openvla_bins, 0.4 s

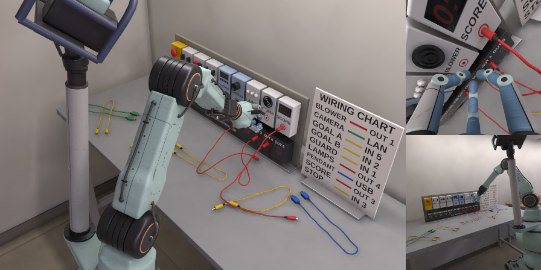R 194 -49 1516, 59 19 79, -44 89 12, 14, tips 0 -15 146, 13 7 147, -13 7 146. Base. Camera 1044, -1 -81 -59

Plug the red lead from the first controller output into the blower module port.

94 153 119 119 145 162 56 128 124 128 132 130 128 124 130 128 128 128 128
